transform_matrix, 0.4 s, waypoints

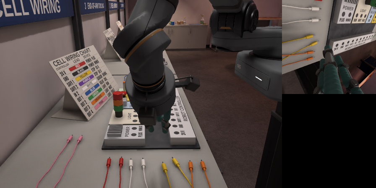R 434 156 175, -14 -56 -82, 77 -58 27, 28. Base. Camera 474 678 475, 1 -93 -37, -100 0 -2
matrix: 0.626 0.768 -0.136 0.434 0.593 -0.582 -0.557 0.156 -0.507 0.268 -0.819 0.175; gripper: 0.028
base: 0.000 0.000 0.000

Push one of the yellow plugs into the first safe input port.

matrix: 0.421 0.904 0.080 0.406 0.718 -0.278 -0.639 0.188 -0.555 0.326 -0.765 0.051
